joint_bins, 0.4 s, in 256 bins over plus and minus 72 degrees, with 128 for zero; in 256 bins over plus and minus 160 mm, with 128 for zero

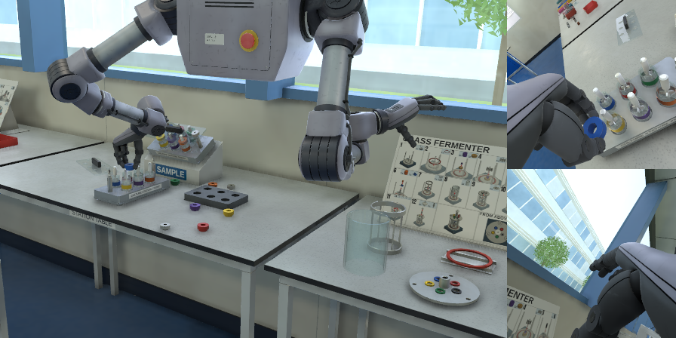R joints -39 7 126 -97 -50 101, 323 -379 1152, 61 -61 -50, 35 -35 87, 96, tips 15 -12 123, 26 105 124, 5 106 125, -16 106 122, -40 102 103. L joints -46 46 119 -2 -83 120, 199 526 936, 0 0 -100, -3 -100 0, 26, tips 15 -28 124, 22 -68 125, 5 -69 125, -12 -43 56, -28 -40 51. Torso joints 609. Base. Camera -1190 -620 1425, 86 43 -27, 45 -89 3

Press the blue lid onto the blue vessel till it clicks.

128 128 128 128 128 128 255 128 128 128 128 128 128 128 128 128 128 128 128 128 128 128 131 154 113 161 131 152 28 128 128 128 128 128 128 128 128 128 128 128 128 128 128 128 128 128 128 128
